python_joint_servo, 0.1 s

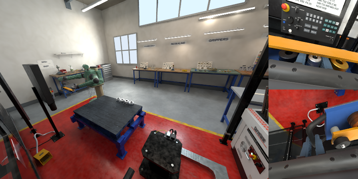R joints 88 30 -77 116 63 -98 80, 736 14 911, 50 1 -87, -2 100 0, 12. L joints 102 62 -119 136 -18 -76 -71, 736 264 904, 100 1 6, 1 -100 2, 31. Torso joints 453. Base. Camera 1423 2335 1537, -77 -51 -39, -53 85 -5
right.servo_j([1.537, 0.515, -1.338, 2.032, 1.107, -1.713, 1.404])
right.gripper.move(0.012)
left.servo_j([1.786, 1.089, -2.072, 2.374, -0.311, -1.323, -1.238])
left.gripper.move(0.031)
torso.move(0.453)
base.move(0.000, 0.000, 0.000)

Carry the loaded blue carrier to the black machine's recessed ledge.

right.servo_j([1.537, 0.515, -1.339, 2.033, 1.105, -1.718, 1.416])
right.gripper.move(0.000)
left.servo_j([1.793, 1.090, -2.071, 2.376, -0.310, -1.323, -1.253])
torso.move(0.454)
base.move(0.030, 0.000, -0.001)
